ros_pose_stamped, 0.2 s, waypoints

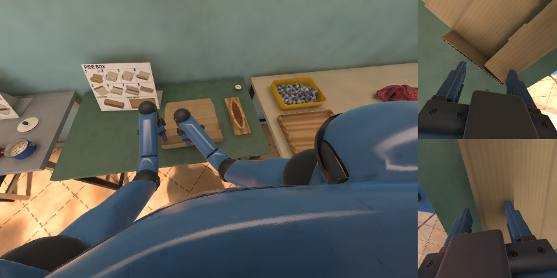R 507 -24 66, 2 0 -100, 99 -15 2, 57. L 570 120 86, -2 3 -100, -92 -40 1, 69. Base. Camera 91 -20 799, 45 -15 -88, -31 -95 0
right_pose: {position: {x: 0.5074, y: -0.0243, z: 0.0659}, orientation: {x: 0.759, y: 0.651, z: 0.008, w: 0.003}}
right_gripper: {position: 0.0570}
left_pose: {position: {x: 0.5704, y: 0.1200, z: 0.0860}, orientation: {x: -0.835, y: 0.549, z: 0.017, w: 0.007}}
left_gripper: {position: 0.0691}
base: {forward: 0.0000, left: 0.0000, turn_left: 0.000}

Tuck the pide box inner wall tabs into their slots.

right_pose: {position: {x: 0.5067, y: -0.0251, z: 0.0631}, orientation: {x: 0.760, y: 0.650, z: 0.005, w: 0.002}}
right_gripper: {position: 0.0572}
left_pose: {position: {x: 0.5602, y: 0.1139, z: 0.0836}, orientation: {x: -0.799, y: 0.601, z: 0.015, w: 0.004}}
base: {forward: -0.0001, left: 0.0001, turn_left: 0.000}
